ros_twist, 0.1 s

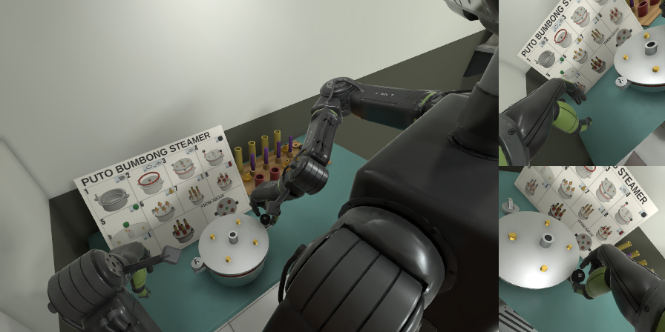R 345 45 927, 1 0 -100, 99 16 1, 19, tips 15 24 125, 15 72 125, 6 44 70, -10 41 62, -21 41 56. L 370 367 971, 0 0 -100, -93 36 0, 36, tips 15 -21 124, 24 -72 125, 7 -72 125, -10 -40 66, -21 -39 60. Base. Camera 11 356 1470, 61 -49 -62, -66 -75 -6

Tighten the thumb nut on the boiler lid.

right_twist: {linear: {x: 0.000, y: 0.000, z: 0.000}, angular: {x: 0.00, y: 0.00, z: 0.00}}
right_gripper: {position: 0.013}
right_thumb: {thumb_x: -0.056, thumb_y: 0.044, thumb_z: 0.000}
right_index: {index_x: 0.059, index_y: -0.035, index_z: 0.000}
right_middle: {middle_x: 0.000, middle_y: 0.000, middle_z: 0.000}
right_ring: {ring_x: 0.000, ring_y: 0.000, ring_z: 0.000}
right_little: {little_x: 0.000, little_y: 0.000, little_z: 0.000}
left_twist: {linear: {x: 0.000, y: 0.000, z: 0.000}, angular: {x: 0.00, y: 0.00, z: 0.00}}
left_gripper: {position: 0.036}
left_thumb: {thumb_x: 0.000, thumb_y: 0.000, thumb_z: 0.000}
left_index: {index_x: 0.000, index_y: 0.000, index_z: 0.000}
left_middle: {middle_x: 0.000, middle_y: 0.000, middle_z: 0.000}
left_ring: {ring_x: 0.000, ring_y: 0.000, ring_z: 0.000}
left_little: {little_x: 0.000, little_y: 0.000, little_z: 0.000}
cmd_vel: {linear: {x: 0.000, y: 0.000}, angular: {z: 0.00}}
